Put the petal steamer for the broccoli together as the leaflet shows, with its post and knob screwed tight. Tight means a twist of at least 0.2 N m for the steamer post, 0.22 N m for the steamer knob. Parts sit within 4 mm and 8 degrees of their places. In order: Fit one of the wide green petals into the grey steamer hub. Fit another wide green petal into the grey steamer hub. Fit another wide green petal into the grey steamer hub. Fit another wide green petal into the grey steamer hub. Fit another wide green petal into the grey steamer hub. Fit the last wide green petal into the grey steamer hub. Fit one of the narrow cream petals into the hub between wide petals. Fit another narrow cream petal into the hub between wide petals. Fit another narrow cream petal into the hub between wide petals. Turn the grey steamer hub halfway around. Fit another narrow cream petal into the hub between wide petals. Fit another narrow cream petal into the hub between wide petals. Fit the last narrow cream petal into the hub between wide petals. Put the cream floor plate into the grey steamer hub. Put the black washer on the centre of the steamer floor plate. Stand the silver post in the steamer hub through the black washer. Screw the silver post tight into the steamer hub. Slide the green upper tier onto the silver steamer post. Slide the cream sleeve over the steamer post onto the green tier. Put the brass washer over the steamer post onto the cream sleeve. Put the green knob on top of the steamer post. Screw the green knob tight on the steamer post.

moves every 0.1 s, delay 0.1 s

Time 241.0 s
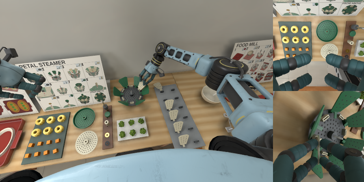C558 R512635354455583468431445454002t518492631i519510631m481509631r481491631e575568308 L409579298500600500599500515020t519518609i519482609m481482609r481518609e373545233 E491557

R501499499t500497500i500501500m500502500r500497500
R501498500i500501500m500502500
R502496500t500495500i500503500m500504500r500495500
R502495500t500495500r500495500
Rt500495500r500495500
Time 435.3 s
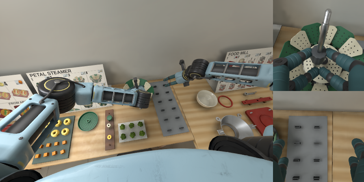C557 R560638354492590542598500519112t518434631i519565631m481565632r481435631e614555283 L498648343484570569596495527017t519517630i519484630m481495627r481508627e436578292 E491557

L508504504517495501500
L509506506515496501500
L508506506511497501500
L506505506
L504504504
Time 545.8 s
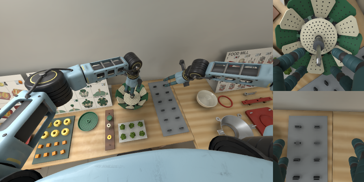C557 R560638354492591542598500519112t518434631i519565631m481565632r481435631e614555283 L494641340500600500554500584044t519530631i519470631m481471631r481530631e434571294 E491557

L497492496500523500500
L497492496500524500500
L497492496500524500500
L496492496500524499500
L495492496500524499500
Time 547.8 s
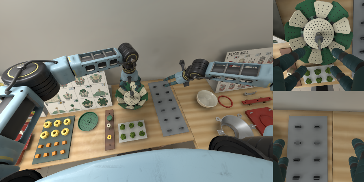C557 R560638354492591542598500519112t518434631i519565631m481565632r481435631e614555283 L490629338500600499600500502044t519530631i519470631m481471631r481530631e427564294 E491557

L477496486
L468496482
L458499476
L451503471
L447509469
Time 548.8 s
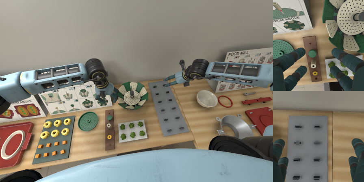C557 R561638354492591542598500519112t518434631i519565631m481565632r481435631e615555283 L459635320501600500600499502044t519530631i519470631m481471631r481530631e397564280 E491557

L449532472
L449533471
L451534473
L454535475
L456537477
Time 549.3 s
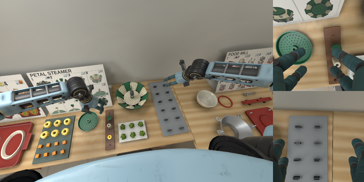C557 R561638354492591542598500519112t518434631i519565631m481565632r481435631e615555283 L439648309501600500600499502044t519530631i519470631m481471631r481530631e383567264 E491557

L457538478501500501500
L461535479
L467531481
L475524485
L482518489500500500500
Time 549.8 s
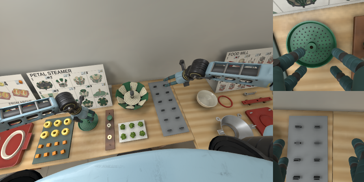C557 R564630351492591542598500519112t518434631i519565631m481565632r481435631e618547280 L426655298500600500600500502044t519530631i519470631m481471631r481530631e380562250 E491557

L490511493
hold
L499502498
hold
hold
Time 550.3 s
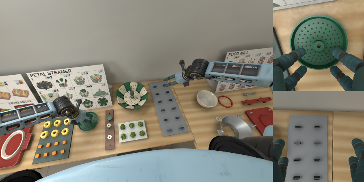C557 R564630351492591542598500519112t518434631i519565631m481565632r481435631e618547280 L422659296500600500600500502044t519530631i519470631m481471631r481530631e380563248 E491557

hold
hold
hold
L501499499
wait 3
L501504498t500496500i500505500m500504500r500496500
L501509497t500492499i500513498m500512498r500487498e502501506
L501515496t500496500i500504500m500504500r500496500
L501518497t500489498i500517496m500517496r500483496
L501517497t500501501i500497501m500497501r500503501
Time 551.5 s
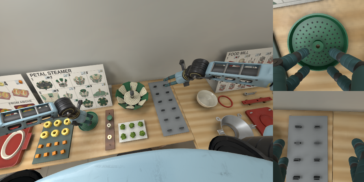C557 R561632353493591542598500518112t518434631i519565631m481565632r481435631e615549281 L420663298500600500600500501031t519524630i519477630m481477630r481523630e377565252 E491557

L501515498
L500511498
L500508499
hold
L500502499
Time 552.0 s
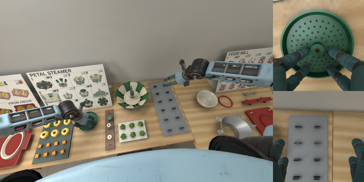C557 R561632353493591542598500518112t518434631i519565631m481565632r481435631e615549281 L420669298500600500600500502033t519525631i519475631m481475631r481525631e378567253 E491557

hold
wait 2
L500500499
L500501499
L499502500
L499502500
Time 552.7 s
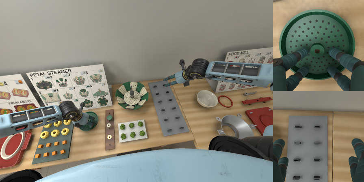C557 R561632353493591542598500518112t518434631i519565631m481565632r481435631e615549281 L420670298500600500600500502034t519525631i519475631m481475631r481525631e378567254 E491557

L499502499
L499501499
L499501499
hold
L500501499
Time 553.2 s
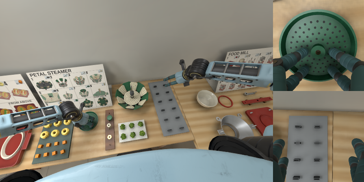C557 R562633354492591542598500519112t518434631i519565631m481565632r481435631e616551282 L421672298500600500600500502034t519525631i519475631m481475631r481525631e381569253 E491557

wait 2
L500500499t500489500i500511500m500511500r500489500
Lt500496499i500505499m500504499r500495499
Lt500493498i500510498m500510498r500490498
Lt500491496i500514495m500513495r500487495
L500500499t500491497m500512496
L500500499r500491497
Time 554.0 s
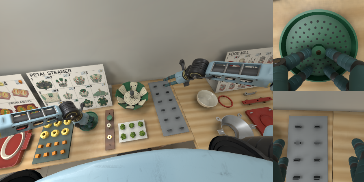C557 R562634354492591542598500519112t518434631i519565631m481565632r481435631e616551282 L421673298500600500600500502020t519518630i519482630m481484629r481515629e381569253 E491557

Lm500504499
hold
hold
L499496500
L499493500
L499487501
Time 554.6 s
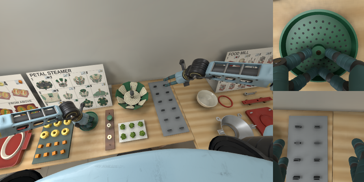C557 R562633354492591542598500519112t518434631i519565631m481565632r481435631e616551282 L421673298500600500600500502019t519517630i519483630m481492627r481507627e381569253 E491557

L501482500
L502475500
L503470500
L505464502
L508459503
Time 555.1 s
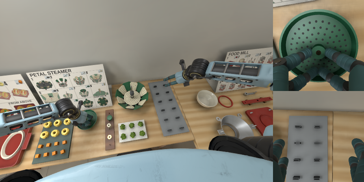C557 R561632353493591542598500518112t518434631i519565631m481565632r481435631e615549281 L420663298500600500600500502019t519517630i519483630m481492627r481507627e377565252 E491557

L510457504
L511456505
L514459505
L517461506
L521463510
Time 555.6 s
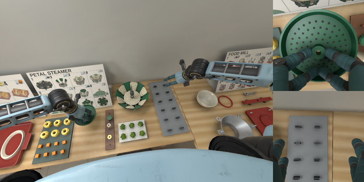C557 R561632353493591542598500518112t518434631i519565631m481565632r481435631e615549281 L424645301500600501600500502019t519517630i519483630m481492627r481507627e375559250 E491557

L524465513
L527467516e510492526
L529470516e512492529
L532474516
L534478516
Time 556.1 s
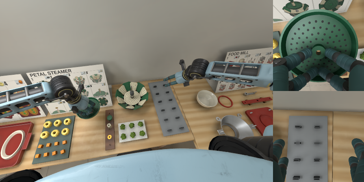C557 R561632353493591542598500518112t518434631i519565631m481565632r481435631e615549281 L433632306500600500600500501019t519517630i519483630m481492627r481507627e378557257 E491557

L535481517
L535483519
L535485521
L536487521
L536490521
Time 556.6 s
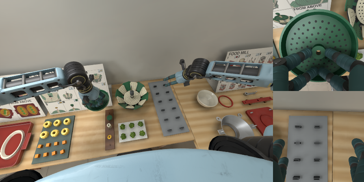C557 R562633354492591542598500519112t518434631i519565631m481565632r481435631e616551282 L449626313500600500600500502019t519517630i519483630m481492627r481507627e387557270 E491557

L536493519
L534495517
L531496515
L526497512
L522498510
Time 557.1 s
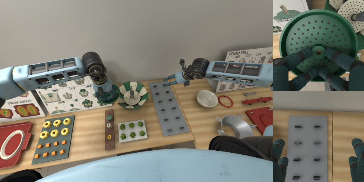C557 R562633353492591542598500519112t518434631i519565631m481565632r481435631e616550281 L464623322500600500600500502018t519517630i519483630m481492627r481507627e401557283 E491557

L518498507
L514498505
L509499503
L504499501
hold
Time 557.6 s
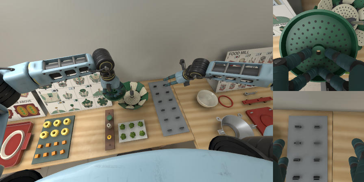C557 R562633353492591542598500519112t518434631i519565631m481565632r481435631e616550281 L471622325500600500600500502018t519517630i519483630m481492627r481507627e405557286 E491557

hold
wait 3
L498499499
hold
hold
hold
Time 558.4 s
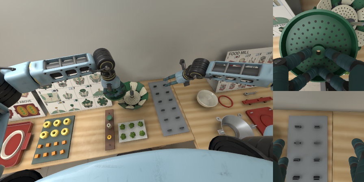C557 R562633353492591542598500519112t518434631i519565631m481565632r481435631e616551281 L471622325500600500600500502018t519517630i519483630m481492627r481507627e405557286 E491557

L499500498
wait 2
L503499501
L509499504500500501500
L517500508
L523500512
L530500514501500500500
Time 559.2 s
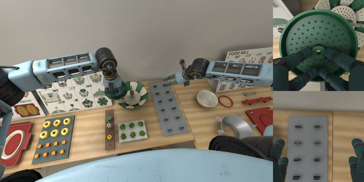C557 R562633353492591542598500519112t518434631i519565631m481565632r481435631e616550282 L473622327499600500600501502018t519517630i519483630m481492627r481507627e408558287 E491557

L533500516
L534501516
L533503515
L528504512
L523504508
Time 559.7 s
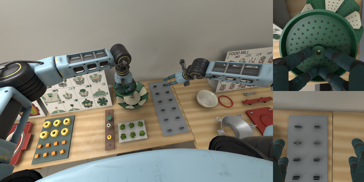C557 R562633353492591542598500519112t518434631i519565631m481565632r481435631e616550281 L486623333499600500600501502018t519517630i519483630m481492627r481507627e422559293 E491557

L515503505
L509502503
L504501502
hold
hold
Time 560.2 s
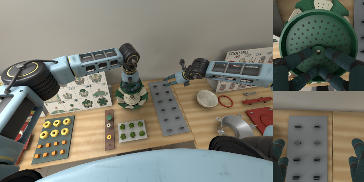C557 R562633353492591542598500519112t518434631i519565631m481565632r481435631e616550281 L493625336499600500600501502018t519517630i519483630m481492627r481507627e429560294 E491557

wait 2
L499500498
L499500499
L498501500
hold
L499502500
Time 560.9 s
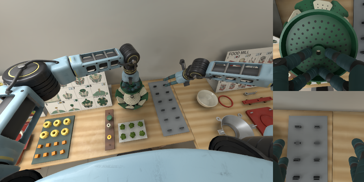C557 R562633353492591542598500519112t518434631i519565631m481565632r481435631e616550281 L493625337499600501600501502018t519517630i519483630m481492627r481507627e429560294 E491557

L499502499
L499503499
L499503499
L499503499
L499504498
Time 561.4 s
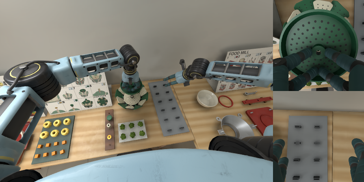C557 R562633353492591542598500519112t518434631i519565631m481565632r481435631e616550281 L493626337499600500600501502018t519517630i519483630m481492627r481507627e430560294 E491557

L499504499
L499505499
L499505499
L499505498
L499505498
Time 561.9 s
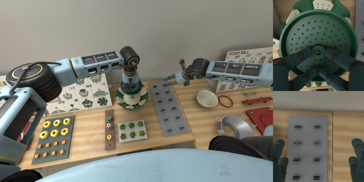C557 R562633353492591542598500519112t518434631i519565631m481565632r481435631e616550281 L493629337499600500600501502018t519517630i519483630m481492627r481507627e430561294 E491557

L499504498
L499503499
L499501499
hold
hold
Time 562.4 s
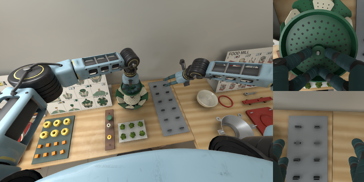C557 R562633353492591542598500519112t518434631i519565631m481565632r481435631e616550281 L493630337499600500600501502018t519517630i519483630m481492627r481507627e430562294 E491557

hold
L499501499
L498503499
L499506499
L499506498
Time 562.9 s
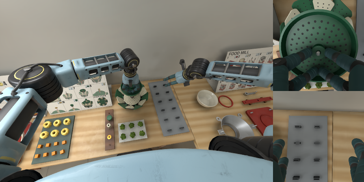C557 R562633353492591542598500519112t518434631i519565631m481565632r481435631e616550281 L493631337499600500600501502018t519517630i519483630m481492627r481507627e430563294 E491557

L499507498
L499507498
L499507498
L499506498
L499506498
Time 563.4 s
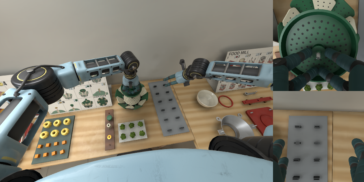C557 R562633353492591542598500519112t518434631i519565631m481565632r481435631e616550281 L493634337499600500600501502018t519517630i519483630m481492627r481507627e431564294 E491557

L499507498
L499507499t500494499i500512496
L499507499
L499507499
L499507499
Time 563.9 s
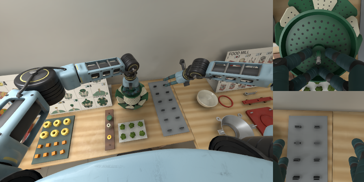C557 R562633353492591542598500519112t518434631i519565631m481565632r481435631e616550281 L493637337499600500600501502018t519518631i519483630m481492627r481507627e431565294 E491557

L499507499
L499507499
L499507499
L500506498
L500505498
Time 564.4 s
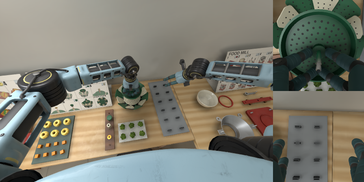C557 R562633353492591542598500519112t518434631i519565631m481565632r481435631e616550281 L493640337499600500600501502018t519518631i519483630m481492627r481507627e432567294 E491557

L500504498
hold
L500502499
L500502499
L499503499
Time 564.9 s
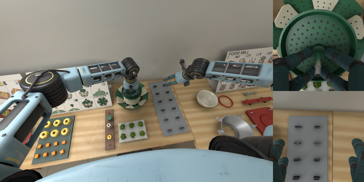C557 R562633353492591542598500519112t518434631i519565631m481565632r481435631e616550281 L493642337499600501600501502018t519517631i519483630m481492627r481507627e432568293 E491557

L499503499
L499499499
hold
hold
hold
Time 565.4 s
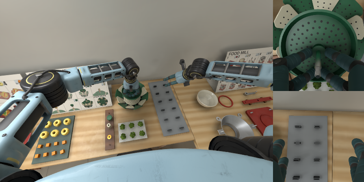C557 R562633354492591542598500519112t518434631i519565631m481565632r481435631e616551282 L493642337499600501600501502018t519517631i519483630m481492627r481507627e432568294 E491557

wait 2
Li500510497
Lt500497499i500504499
Lt500501500i500499500m500499500r500501500
Lt500503500i500497500m500497500r500503500
Lt500505500i500496500m500495501r500505501
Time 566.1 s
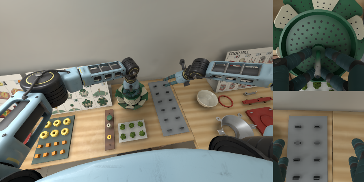C557 R562633353492591542598500519112t518434631i519565631m481565632r481435631e616550281 L493642337499600501600501502020t519518631i519482631m481492627r481507627e432568293 E491557

Lt500507500i500494500m500489502r500511502
Lt500504500m500488503r500512503
Li500497500m500489503r500511503
Lr500508502
Lm500495501
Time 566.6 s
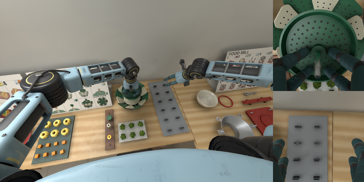C557 R562633353492591542598500519112t518434631i519565631m481565632r481435631e616550281 L493642337499600501600501502032t519524631i519476631m481481629r481519629e432568293 E491557

Lm500497501r500503501
hold
hold
hold
L498494499
L498488498
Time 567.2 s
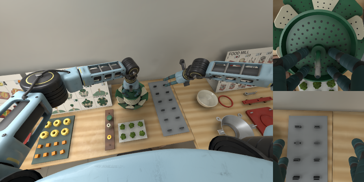C557 R562633353492591542598500519112t518434631i519565631m481565632r481435631e616550281 L493642337499600501600501502032t519524631i519475631m481476631r481524631e432568293 E491557

L498478498
L499470497t500504500i500496500m500496500r500504500
L497462494
L494459489i500497500
L486465478
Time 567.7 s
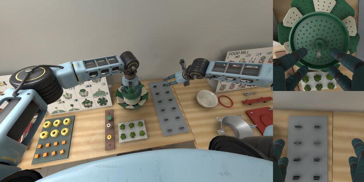C557 R562633353492591542598500519112t518434631i519565631m481565632r481435631e616550281 L492632336499600501600501502039t519527631i519473631m481473631r481527631e430564294 E491557

L478475468
L472490460
L468501458
L468509457
L468513458498500500500
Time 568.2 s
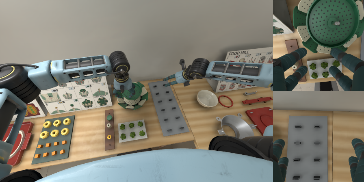C557 R562633353492591542598500519112t518434631i519565631m481565632r481435631e616550281 L483625323500600502600500502040t519528631i519472631m481472631r481528631e416559291 E491557

L469517458
L469521458
L470526460
L472530461
L474532464499499500500
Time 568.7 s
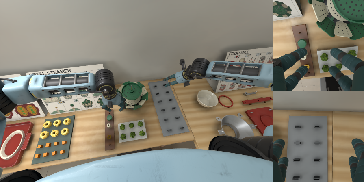C557 R562633353492591542598500519112t518434631i519565631m481565632r481435631e616551281 L470634306500600501600500502040t519528631i519472631m481472631r481528631e399563281 E491557

L476534465
L479535467
L481536468
L483534472
L486531476
